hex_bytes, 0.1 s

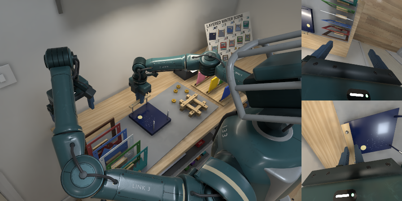R -32 797 841, 0 100 0, 70 0 -71, 17. L -225 546 500, 0 100 0, -68 0 -74, 110. Base. Camera 1694, 2 69 72, 100 -3 0

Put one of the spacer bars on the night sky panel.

801801825800800800E38800800800800800800000800800800
